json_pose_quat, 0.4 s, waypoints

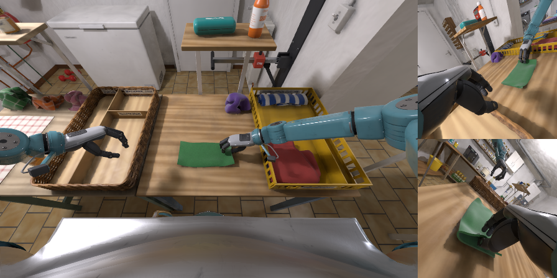R 418 -84 28, 4 34 -94, 10 94 34, 18, tips 15 30 125, 21 63 125, 4 63 125. L 353 304 162, -2 -40 -92, -84 50 -20, 26, tips 15 -27 125, 21 -67 126, 4 -67 126. Base. Head 0 57. Camera 127 0 581, 54 0 -84, 0 -100 0
{"right": {"position": [0.418, -0.084, 0.028], "rotation": [0.011, 0.053, 0.984, 0.172], "gripper": 0.018, "thumb": [0.015, 0.030, 0.125], "index": [0.021, 0.063, 0.125], "middle": [0.004, 0.063, 0.125]}, "left": {"position": [0.353, 0.304, 0.162], "rotation": [0.105, 0.468, -0.860, 0.174], "gripper": 0.026, "thumb": [0.015, -0.027, 0.125], "index": [0.021, -0.067, 0.126], "middle": [0.004, -0.067, 0.126]}, "base": [0.000, 0.000, 0.000], "head": [0.001, 1.000]}

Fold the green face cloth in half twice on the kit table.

{"right": {"position": [0.416, -0.103, 0.029], "rotation": [0.010, 0.053, 0.984, 0.171], "gripper": 0.024, "thumb": [0.015, 0.027, 0.125], "index": [0.021, 0.067, 0.125], "middle": [0.004, 0.067, 0.125]}, "left": {"thumb": [0.015, -0.026, 0.125], "middle": [0.004, -0.067, 0.125]}, "base": [0.000, -0.001, 0.000]}
